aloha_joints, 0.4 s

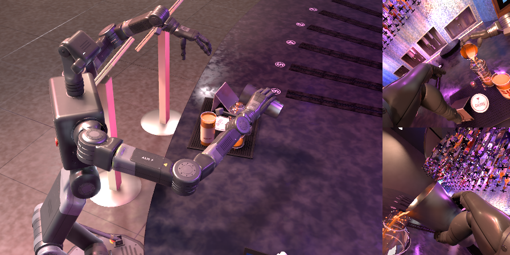R joints 78 37 -74 76 -148 2 -129, 704 -97 1239, 66 53 -53, 48 25 84, 65, tips 17 7 124, 21 88 125, 3 87 125, -13 86 122, -28 84 109. L joints 100 55 -65 102 87 -65 17, 516 188 1331, 30 -20 -93, -77 52 -36, 96, tips 15 12 123, 21 -106 124, 4 -106 125, -13 -107 122, -28 -104 102. Torso joints 393. Camera -56 -1394 2239, 27 75 -61, 95 -31 3
[1.739, 0.967, -1.128, 1.775, 1.524, -1.133, 0.289, 1.00, 0.015, 0.012, 0.123, 0.021, -0.106, 0.124, 0.004, -0.106, 0.125, -0.013, -0.107, 0.122, -0.028, -0.104, 0.102, 1.368, 0.644, -1.287, 1.322, -2.582, 0.039, -2.243, 0.68, 0.017, 0.007, 0.124, 0.021, 0.088, 0.125, 0.003, 0.087, 0.125, -0.013, 0.086, 0.122, -0.028, 0.084, 0.109, 0.393]

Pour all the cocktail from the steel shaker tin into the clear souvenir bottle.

[1.739, 0.967, -1.128, 1.776, 1.524, -1.133, 0.289, 1.00, 0.015, 0.012, 0.123, 0.021, -0.106, 0.124, 0.004, -0.106, 0.125, -0.013, -0.107, 0.122, -0.028, -0.104, 0.102, 1.381, 0.646, -1.304, 1.323, -2.580, 0.040, -2.243, 0.53, 0.019, 0.053, 0.113, 0.021, 0.061, 0.122, 0.004, 0.072, 0.123, -0.012, 0.081, 0.121, -0.028, 0.081, 0.109, 0.393]
